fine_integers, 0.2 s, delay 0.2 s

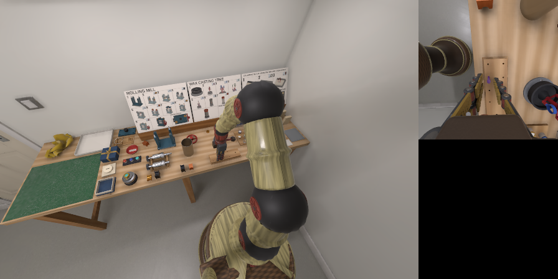R 510 -48 67, 0 0 -100, 100 -3 0, 26. Camera 48 168 890, 59 -19 -78, -30 -95 0
50975,-4802,6660,-22467,-21887,21,2648

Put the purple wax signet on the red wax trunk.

51151,-4879,5182,-22503,-21925,-1,2646
